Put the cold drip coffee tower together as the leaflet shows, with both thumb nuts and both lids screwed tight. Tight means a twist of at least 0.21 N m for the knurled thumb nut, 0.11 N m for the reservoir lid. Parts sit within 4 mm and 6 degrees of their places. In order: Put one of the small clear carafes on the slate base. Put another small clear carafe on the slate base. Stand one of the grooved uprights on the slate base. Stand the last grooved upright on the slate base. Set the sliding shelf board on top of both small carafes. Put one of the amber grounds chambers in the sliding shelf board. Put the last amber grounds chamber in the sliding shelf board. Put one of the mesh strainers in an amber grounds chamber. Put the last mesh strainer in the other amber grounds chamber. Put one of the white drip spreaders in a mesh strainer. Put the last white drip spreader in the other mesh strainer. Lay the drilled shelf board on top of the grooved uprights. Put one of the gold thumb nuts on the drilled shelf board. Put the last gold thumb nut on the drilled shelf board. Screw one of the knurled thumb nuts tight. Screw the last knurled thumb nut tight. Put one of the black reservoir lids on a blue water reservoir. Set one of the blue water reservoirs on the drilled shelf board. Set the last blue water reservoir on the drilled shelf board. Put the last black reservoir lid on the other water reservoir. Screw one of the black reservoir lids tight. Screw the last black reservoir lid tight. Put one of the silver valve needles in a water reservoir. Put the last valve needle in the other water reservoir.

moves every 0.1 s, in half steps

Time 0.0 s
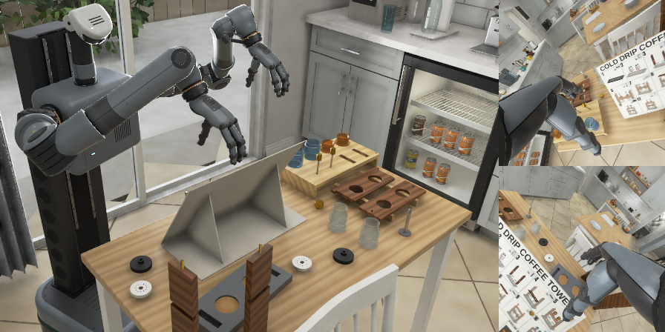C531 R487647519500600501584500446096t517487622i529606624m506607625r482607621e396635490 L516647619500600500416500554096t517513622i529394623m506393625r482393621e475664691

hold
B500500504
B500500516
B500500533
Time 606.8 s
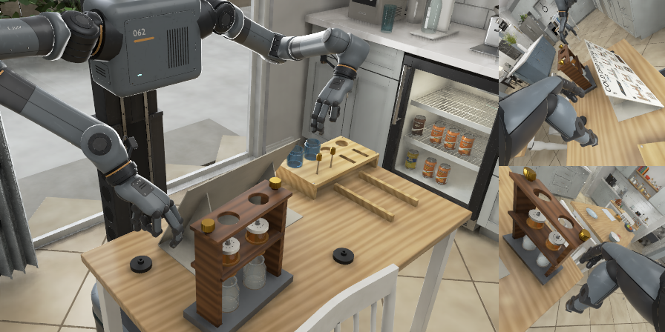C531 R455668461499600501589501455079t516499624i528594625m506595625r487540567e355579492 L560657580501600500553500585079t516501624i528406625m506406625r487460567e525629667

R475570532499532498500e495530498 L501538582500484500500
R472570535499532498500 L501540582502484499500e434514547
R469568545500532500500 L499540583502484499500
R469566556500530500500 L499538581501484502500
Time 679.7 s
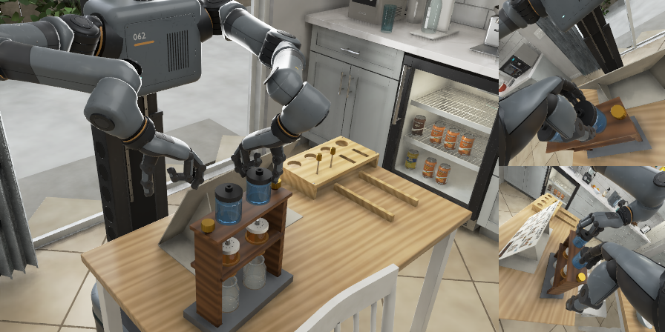C531 R464637462500600500590500543075t517501624i528592625m506592625r487540567e365578487 L510648491500600500589500454056t517490624i527418625m506417625r486458556e522599564

Lt500502500i500498500m500498500
Lt500505500i500495500m500495500r500500501
Lt500509500i501491500m500492500r500501505
Lt500506500
Lr500501505
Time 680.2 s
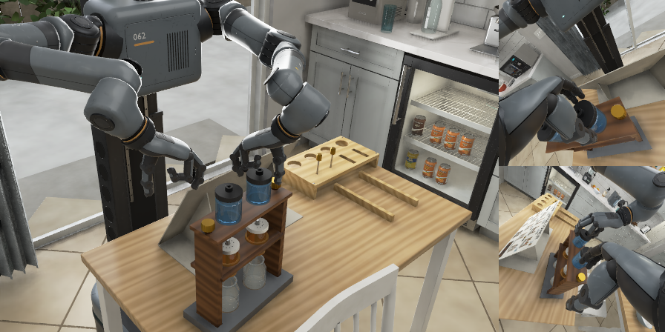C531 R464637462500600500590500543075t517501624i528592625m506592625r487540567e365578487 L510648491500600500589500454072t517498624i528409625m506410625r487459561e522599564

Lr500501505
L500494500500490500500r500501505
L499490498500478500500
L500492500498462501500
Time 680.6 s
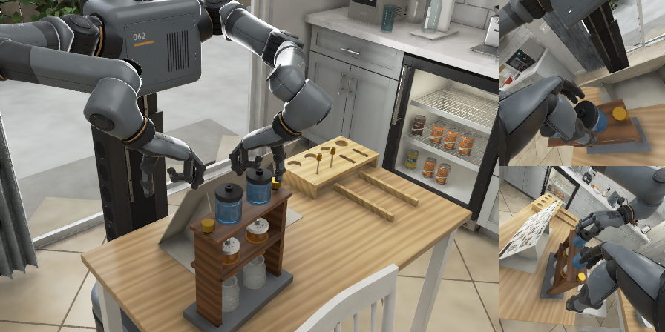C531 R464638462500600500590500543075t517501624i528592625m506592625r487540567e365578487 L510647491501600500594500465072t517498624i528409625m506409625r487460566e524599565

L500496500498448501500
L501498502500442500500
L501498502500440500500e546514554
L498500501500440500500
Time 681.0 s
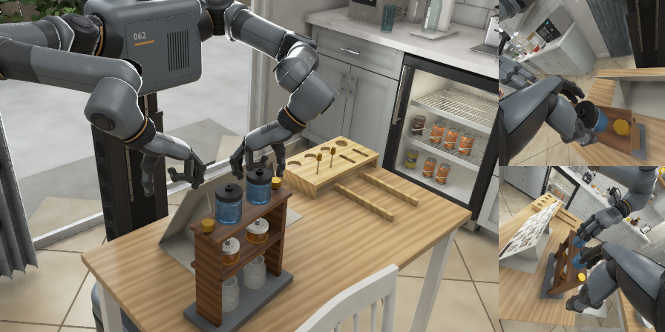C531 R464637462500600500590500543075t517501624i528592625m506592625r487540567e365578487 L510646491501600500600499508073t517498624i528409625m506409625r487460566e534603575

L498500501498440501500
L500500500499442503500
L502500499499442503500e532502550
L500500500500440500500
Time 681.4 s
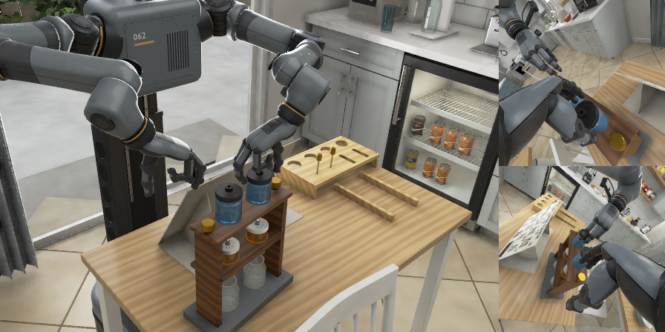C531 R464638462500600500590500543075t517501624i528592625m506592625r487540567e365578487 L510646491500600500587499549073t517498624i528409625m506409625r487460566e541605587

L500500500500440500500
L497500499500440500500
L499500498500442500500
L500500500498442501500
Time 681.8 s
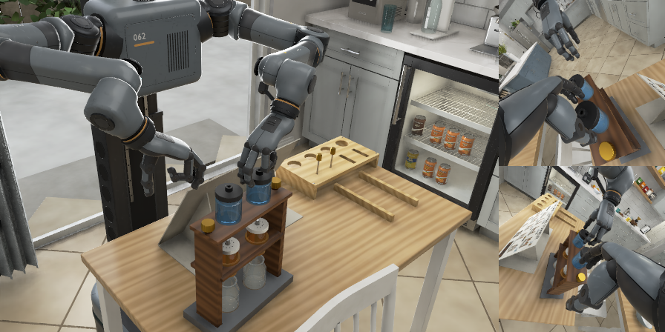C531 R464637462500600500590500543075t517501624i528592625m506592625r487540567e365578487 L510646491500600501557499582073t517498624i528409625m506409625r487460566e546604595

L500500500498440501500
L500500500500440500500
L500500500500440500500
L498500501500440500500
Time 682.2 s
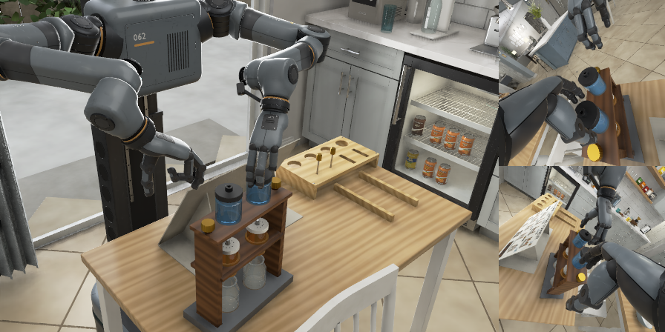C531 R464637462500600500590500543075t517501624i528592625m506592625r487540567e365578487 L510646491500600501516499599073t517498624i528409625m506409625r487460566e547605599

L498500501500440500500
L500500500500440500500
L500500500500440500500
L501500497500442500500
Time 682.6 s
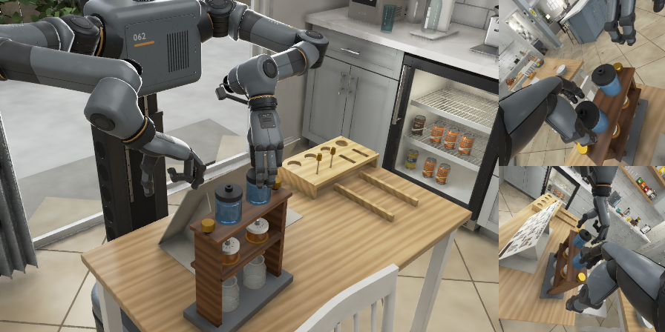C531 R464637462500600500590500543075t517501624i528592625m506592625r487540567e365578487 L510646491499600501471499596073t517498624i528409625m506409625r487460566e545607596

L501500497500442500500
L500500500500440500500
L500500500500440500500e477502459
L500500500502442499500
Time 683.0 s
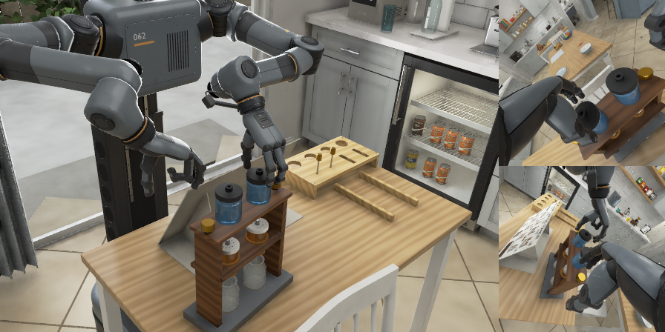C531 R464637462500600500590500543075t517501624i528592625m506592625r487540567e365578487 L510646491499600500433499574073t517498624i528409625m506409625r487460566e541609588

L500500500502442499500
L498502501502440499500
L500502500501442497500
L500500500499464498500
